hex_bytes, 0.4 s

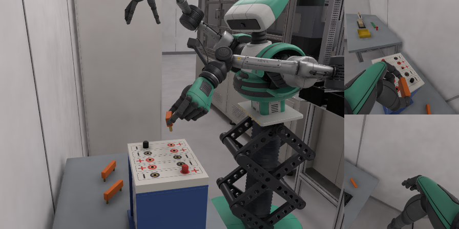R -114 54 1233, 0 100 0, -99 0 -16, 96, tips 15 -12 123, 21 106 124, 4 106 125, -13 107 122, -28 104 102. L 0 280 760, -69 72 8, 2 -9 100, 30, tips 14 -16 124, 15 -77 125, 6 -45 63, -10 -43 56, -22 -42 51. Base. Camera 607, 0 34 94, 100 -1 0

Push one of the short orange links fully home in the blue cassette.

80080080080080080000080080080080080080080080080080080080080080080074B51C7A8A4F9E570ED7C800800800800800800800800800800800800800800800800800800
